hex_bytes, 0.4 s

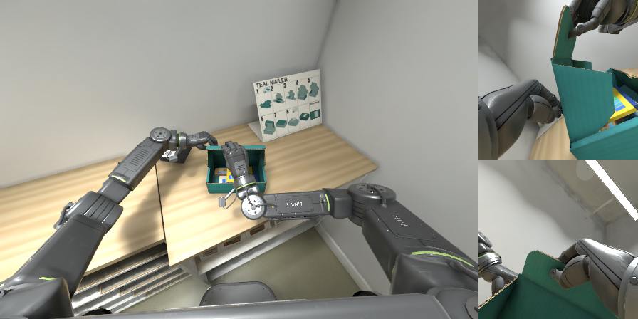R -47 363 374, -42 21 88, -2 -97 22, 0, tips 15 36 102, 18 45 106, 4 44 105, -11 42 103, -23 43 92. L -99 461 469, 59 80 13, -77 60 -22, 0, tips 12 -46 100, 18 -39 104, 4 -42 105, -11 -42 102, -23 -44 92. Base. Head -3 48. Camera 1445, 0 74 67, 100 0 0

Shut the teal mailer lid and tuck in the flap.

81675C7F16F07EC7A4FFF8008008008008008008008008008008008008008008007FD7FD805800800800FEB800800800800800800800800800800800800800800800800800800800800
